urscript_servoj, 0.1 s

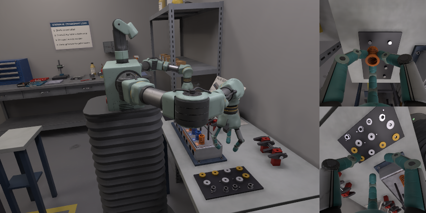R joints 92 69 -94 114 -124 106 76, 419 -369 169, -1 0 -100, -44 90 0, 57, tips 0 -37 146, 32 18 146, -32 18 146. L joints 88 62 -100 89 -119 93 -61, 499 429 111, 1 0 -100, 50 -87 0, 23, tips 0 19 145, 18 -10 146, -16 -9 145. Torso joints 453. Base. Camera 34 -1056 625, 15 93 -34, 98 -18 -6
servoj([1.5999, 1.2006, -1.6466, 1.9984, -2.1640, 1.8468, 1.3303]) # right
rq_move(152) # right
set_thumb([0.000, -0.037, 0.146]) # right
set_index([0.032, 0.018, 0.146]) # right
set_middle([-0.032, 0.018, 0.146]) # right
servoj([1.5352, 1.0825, -1.7433, 1.5517, -2.0741, 1.6239, -1.0595]) # left
rq_move(214) # left
set_thumb([0.000, 0.019, 0.145]) # left
set_index([0.018, -0.010, 0.146]) # left
set_middle([-0.016, -0.009, 0.145]) # left
set_torso([0.453])
set_base([0.000, 0.000, 0.0000])

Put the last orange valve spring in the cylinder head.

servoj([1.4395, 1.1261, -1.6409, 1.9480, -2.2115, 1.6924, 1.4972]) # right
rq_move(168) # right
set_thumb([0.000, -0.032, 0.146]) # right
set_index([0.028, 0.016, 0.146]) # right
set_middle([-0.028, 0.016, 0.146]) # right
servoj([1.5905, 1.1189, -1.7343, 1.7787, -2.1169, 1.7073, -0.9068]) # left
rq_move(241) # left
set_thumb([0.000, 0.004, 0.138]) # left
set_index([-0.004, 0.002, 0.133]) # left
set_middle([0.003, 0.001, 0.134]) # left
set_base([0.000, 0.000, -0.0002])
